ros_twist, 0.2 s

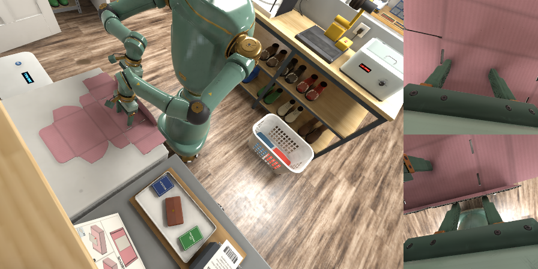R 419 -87 55, 29 0 -96, 0 -100 0, 44. L 517 35 16, 20 0 -98, 0 -100 0, 75. Base. Camera 715 534 785, -48 -24 -85, -72 66 22

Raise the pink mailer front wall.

right_twist: {linear: {x: 0.118, y: -0.002, z: -0.041}, angular: {x: -0.01, y: 0.01, z: 0.00}}
right_gripper: {position: 0.044}
left_twist: {linear: {x: 0.000, y: 0.000, z: 0.000}, angular: {x: 0.00, y: 0.00, z: 0.00}}
left_gripper: {position: 0.076}
cmd_vel: {linear: {x: 0.000, y: 0.000}, angular: {z: 0.00}}
